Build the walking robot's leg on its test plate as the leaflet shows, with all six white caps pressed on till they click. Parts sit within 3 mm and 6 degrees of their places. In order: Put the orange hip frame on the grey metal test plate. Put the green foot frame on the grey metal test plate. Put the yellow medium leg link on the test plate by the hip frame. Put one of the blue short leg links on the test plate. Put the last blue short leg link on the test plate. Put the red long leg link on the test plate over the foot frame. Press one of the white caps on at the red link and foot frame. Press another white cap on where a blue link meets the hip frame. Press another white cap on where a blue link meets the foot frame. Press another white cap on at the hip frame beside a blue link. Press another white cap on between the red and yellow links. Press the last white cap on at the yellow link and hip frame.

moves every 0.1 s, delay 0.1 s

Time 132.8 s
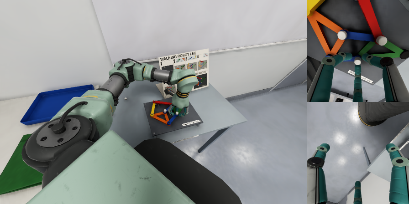C548 R614560255500600500468500595142t500418647i571541647m429541647e633529193 L534625338500600500518500598029t500521646i522488647m481489647e466567355 E537548

L451476504500501500500m499500500
L431483506500502500500
L419489507500502500500
L414494508500502500500
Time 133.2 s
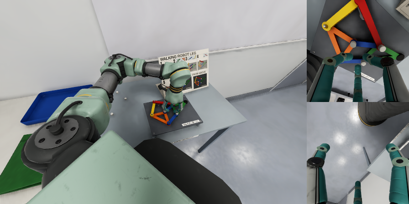C548 R614560255500600500468500595142t500418647i571541647m429541647e633529193 L522617339500600500518500598029t500522646i520489646m481489647e453562356 E537548

L412497508500502500500
L412499508500502500500
L412499507499502501500
L412499507500503501500
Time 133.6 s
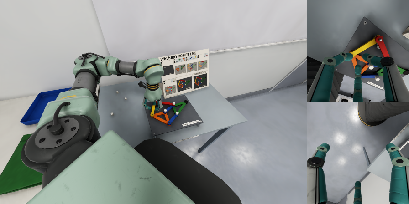C548 R615560255500600500468500595142t500418647i571541647m429541647e634529193 L499616342501600501520499598029t500522646i520489646m480489647e425559350 E537548

L413499507
L413500507500503500500
L413501507
L413505507500502500500
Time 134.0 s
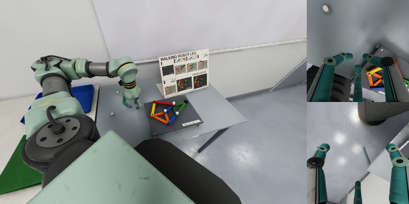C548 R615560255500600500468500595142t500418647i571541647m429541647e634529193 L468617345501600500523500597029t500522646i520489646m480489647e398555333 E537548

L415512508500502501500e450487436
L422524507500502501500e464490446
L433535505500502501500e474495458
L452539503
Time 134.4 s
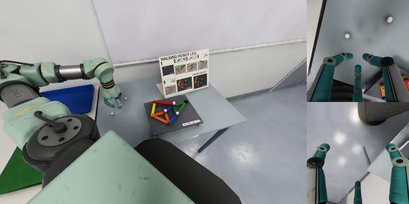C548 R615560255500600500468500595142t500418647i571541647m429541647e634529194 L445619347501600500525500597029t500522646i520489646m480489647e381551313 E537548

L471537501501501500500
L486526500501501500500
L494514499
hold
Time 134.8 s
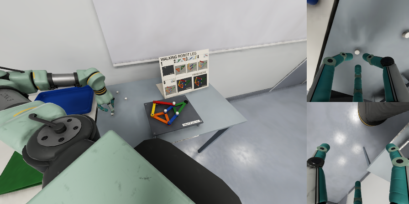C548 R615560255500600500468500595142t500418647i571541647m429541647e634529194 L430632348500600500527500596029t500522646i520489646m480489647e378550306 E537548

hold
hold
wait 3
L502498499
hold
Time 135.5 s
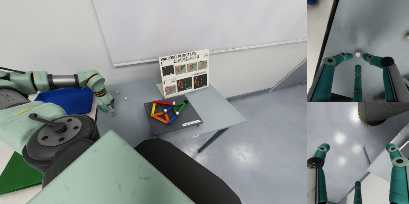C548 R615560255500600500468500595142t500418647i571541647m429541647e634529194 L429634348500600500527500596029t500522646i520489646m480489647e378550306 E537548

hold
hold
hold
L500503499
L500509499
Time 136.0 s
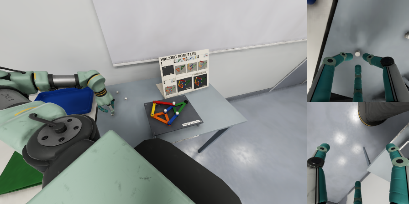C548 R615560255500600500468500595142t500418647i571541647m429541647e634529194 L429634348500600500527500596029t500522646i520489646m480489647e378550306 E537548

L500516499
L500520499
L500520499
L499518498
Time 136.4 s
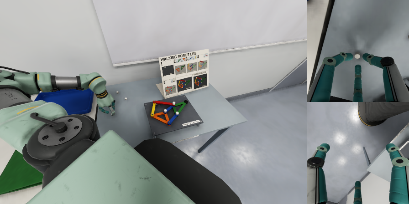C548 R615560255500600500468500595142t500418647i571541647m429541647e634529194 L429638349500600500527500596029t500522646i520489646m480489647e379551308 E537548

L500513498
L500508498
L500504499
hold
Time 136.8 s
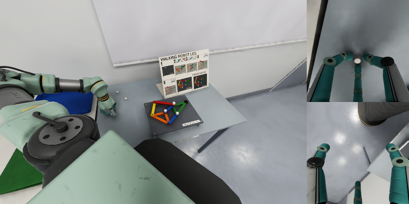C548 R615560255500600500468500595142t500418647i571541647m429541647e634529194 L429643348500600500527500596029t500522646i520489646m480489647e380552310 E537548

hold
Lt500496500i497502500m504502500
Li496502500m505502500
Lt500495500i496502500m505502500
Lt500495500i496502500m505503500
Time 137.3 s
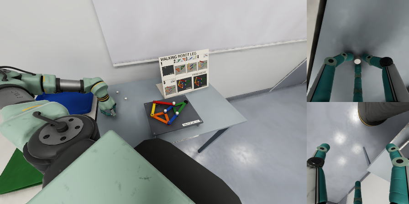C548 R615560255500600500468500595142t500418647i571541647m429541647e634529194 L429644348500600500527500596024t500519646i518490646m482490647e380552310 E537548

Lt500496500i496502500m505503500
Lt500495500i496502500
Lt500495500i496502500m505503500
Lt500497498i495503497m505503497
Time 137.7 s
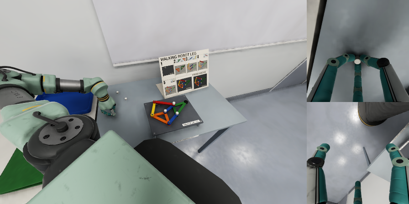C548 R615560255500600500468500595142t500418647i571541647m429541647e634529194 L429643348500600500527500596014t500514647i514492647m487492647e380552310 E537548

Lt500492495i488507493m512507493
Lt500487492i482511488m518510488
Lt500486492m518510488
Li482510489
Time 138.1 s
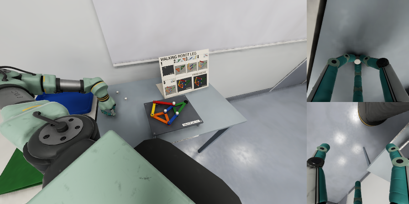C548 R615560255500600500468500595142t500418647i571541647m429541647e634529194 L429644348500600500527500596011t500513646i513493646m488494646e380552310 E537548

Lt500487493
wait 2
L500490499
L501479499
L504462499500502500500
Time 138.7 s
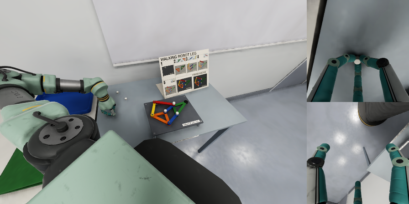C548 R615560255500600500468500595142t500418647i571541647m429541647e634529194 L429643348500600500527500596011t500513646i513493646m489494646e380552310 E537548

L511448498500505500500
L526440494500508500500
L542440490500510500500
L559452486500512501500
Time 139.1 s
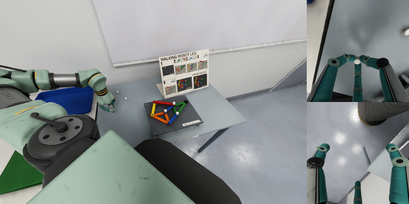C548 R615560255500600500468500595142t500418647i571541647m429541647e634529194 L431632348500600500530500595011t500513646i513493646m489494646e378550307 E537548

L571466483500512501500
L579481481499512501500
L582490479499512500500
L583495477500512500500e568517568
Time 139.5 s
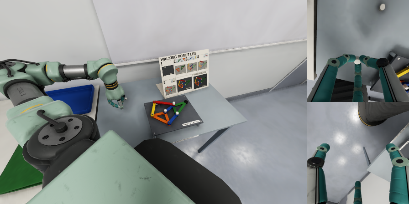C548 R615560255500600500468500595142t500418647i571541647m429541647e634529194 L453617344500600500543500590011t500513646i513493646m489494646e387552321 E537548

L583497476500513499500
L582498474500513500500
L582498473500513500500m518508489
L581499471500512500500
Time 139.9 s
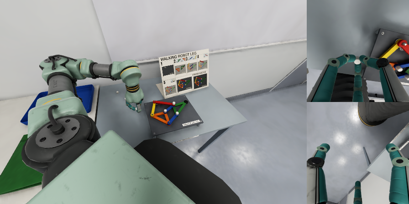C548 R615560255500600500468500595142t500418647i571541647m429541647e634529193 L479616337500600500555500584011t500513646i513493646m489494646e409557341 E537548

L581499470500512499500
L578500470500512499500
L573501472500511499500
L559506477500509500500
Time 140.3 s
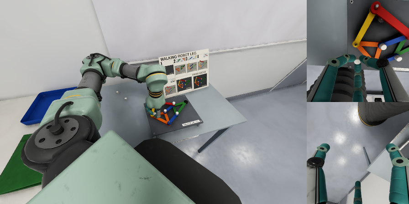C548 R615560255500600500468500595142t500418647i571541647m429541647e633529193 L504616329500600500566500576011t500513646i513493646m489493646e439561354 E537548

L543510483
L525510490500503499500
L512506495
L504502498500501499500
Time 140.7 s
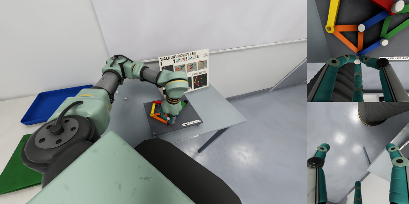C548 R614560255500600500468500595142t500418647i571541647m429541647e633529193 L520619323499600500571501570011t500513646i513493646m489493646e459563356 E537548

L500500499
hold
hold
hold
hold
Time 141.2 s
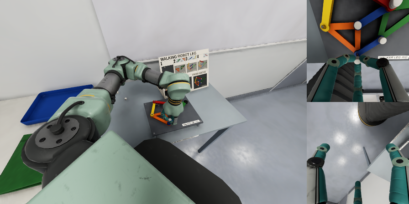C548 R615560255500600500468500595142t500418647i571541647m429541647e633529193 L522620322500600500572500570011t500513646i513493646m489493646e460564356 E537548

L498499500
hold
L498499500
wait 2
L499502499
L499505500
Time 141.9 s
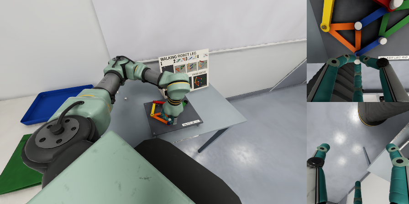C548 R615560255500600500468500595142t500418647i571541647m429541647e633529193 L522620323500600500572500570011t500513646i513493646m489493646e460564356 E537548

L499507500
L499508500
L499508499
L499507499
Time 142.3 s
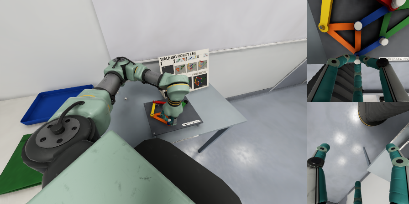C548 R615560255500600500468500595142t500418647i571541647m429541647e633529193 L522622323500600500572500570011t500513646i513493646m489493646e460565356 E537548

L499506499
L499505500
L499506500
L499506500
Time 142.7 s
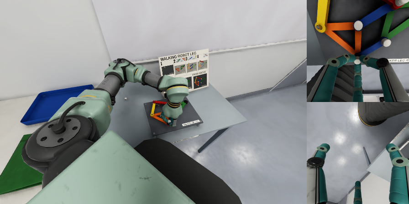C548 R614560255500600500468500595142t500418647i571541647m429541647e633529193 L522624323500600500572500570011t500513646i513493646m489493646e460567355 E537548

L499507499
L498508499
L498508499
L498508499
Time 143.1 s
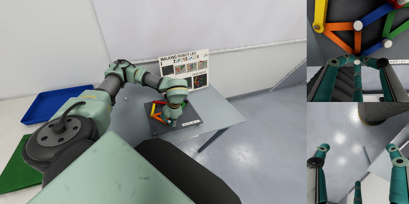C548 R615560255500600500468500595142t500418647i571541647m429541647e633529193 L522626323500600500572500570011t500512645i513493646m489493646e460568355 E537548

hold
Lm517511489
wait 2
L498503499t500494497i491506495m509505495
L498500499t500499500i499500500m501500500
L498499499t500501500i501499500m499499500
L498498499t500503500i502499500m498499500
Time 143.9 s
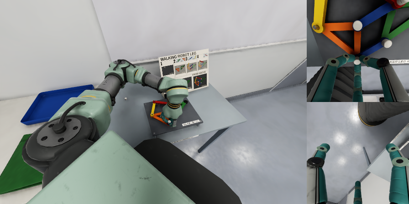C548 R615560255500600500468500595142t500418647i571541647m429541647e633529194 L522626323500600500572500570013t500513645i514491646m488492646e460568355 E537548

Lt500504500i503498500m497498500
Li503498500m497498500
Lt500503500i502499500
Lm498499500
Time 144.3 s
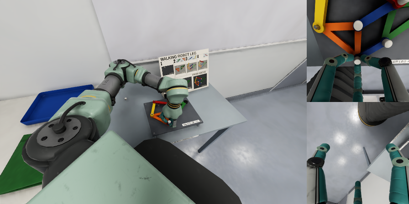C548 R614560255500600500468500595142t500418647i571541647m429541647e633529193 L522626323500600500572500570020t500516645i517490646m485490646e460568355 E537548

Lt500503501i501500500m498499500
Lt500503501
L499497500t500503501m498500500
L498488500t500502501
L495479502t500502501i501499501m498499501
L482474514i501499500
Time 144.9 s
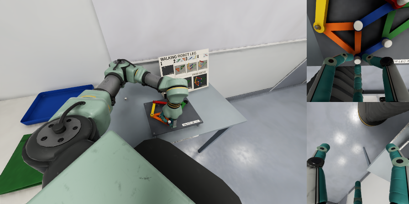C548 R615560255500600500468500595142t500418647i571541647m429541647e633529193 L522625323500600500572500570025t500520646i518489646m482489646e460567355 E537548

L466475527t500501500
L451482540i501500500
L441488547
L437493551
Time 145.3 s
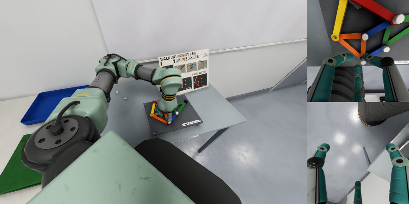C548 R614560255500600500468500595142t500418647i571541647m429541647e633529193 L513618329500600500572500570028t500522647i519489646m481489647e448561356 E537548

L435496552
L435498552
L435499552
L435499553
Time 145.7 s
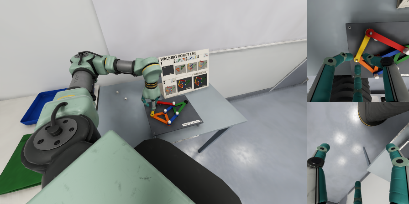C548 R615560255500600500468500595142t500418647i571541647m429541647e634529193 L494616346500600500572500570028t500522646i519489647m481489647e424557349 E537548

L435498553
L435498553
L434499552
L434499552
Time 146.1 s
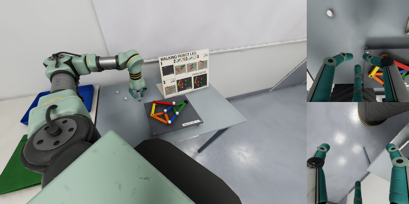C548 R615560255500600500468500595142t500418647i571541647m429541647e634529193 L476616361500600499572500570028t500522646i519489647m481489647e407555340 E537548

L435499552
L435500552
L436501552
L436506551
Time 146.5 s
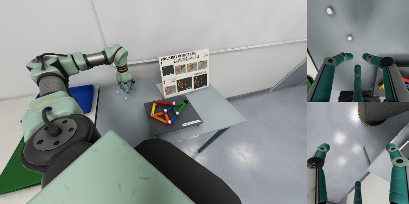C548 R615560255500600500468500595142t500418647i571541647m429541647e634529193 L453616379500600499572500570028t500522646i519489647m481489647e399554334 E537548

L438513550
L444525544
L452535537
L467538526e514508511
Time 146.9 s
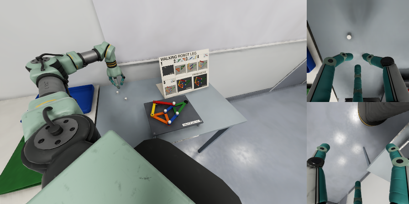C548 R615560255500600500468500595142t500418647i571541647m429541647e634529193 L434620396500600499572500570028t500522646i519489647m481489647e400555334 E537548

L480536515
L491524507
hold
hold
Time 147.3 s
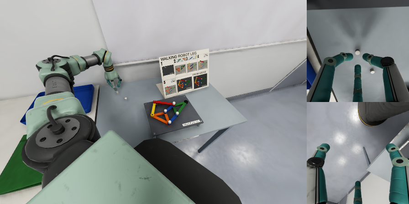C548 R615560255500600500468500595142t500418647i571541647m429541647e634529193 L425632402500600499572500570028t500522646i519489647m481489647e403558337 E537548

hold
hold
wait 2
L502498498
hold
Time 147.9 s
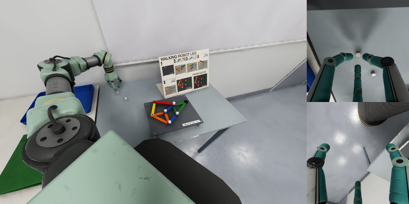C548 R615560255500600500468500595142t500418647i571541647m429541647e634529193 L425633403500600500572500570028t500522646i519489647m481489647e403558337 E537548

L502497498
hold
L501498498
hold
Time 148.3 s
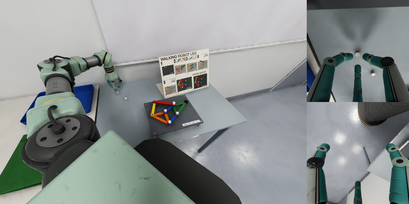C548 R615560255500600500468500595142t500418647i571541647m429541647e634529193 L425633403500600500572500570028t500522646i519489647m481489647e403558337 E537548

hold
hold
L500504498
L500509498
L500516498
